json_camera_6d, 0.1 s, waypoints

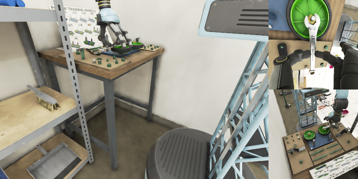R -118 -235 700, 14 91 39, 87 8 -49, 9, tips 0 -19 158, 30 95 176, 0 14 161, -30 95 176. Base. Camera 1012, 3 -87 -49
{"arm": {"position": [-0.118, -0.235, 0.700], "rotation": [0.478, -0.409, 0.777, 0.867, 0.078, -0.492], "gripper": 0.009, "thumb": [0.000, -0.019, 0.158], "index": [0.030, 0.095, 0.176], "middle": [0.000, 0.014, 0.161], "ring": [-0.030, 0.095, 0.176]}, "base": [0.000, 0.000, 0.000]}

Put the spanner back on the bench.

{"arm": {"position": [-0.122, -0.236, 0.701], "rotation": [0.505, -0.402, 0.764, 0.852, 0.092, -0.515], "gripper": 0.000, "thumb": [0.000, -0.011, 0.154], "index": [0.030, 0.095, 0.176], "middle": [0.000, 0.000, 0.152], "ring": [-0.030, 0.095, 0.176]}, "base": [0.001, 0.000, 0.000]}
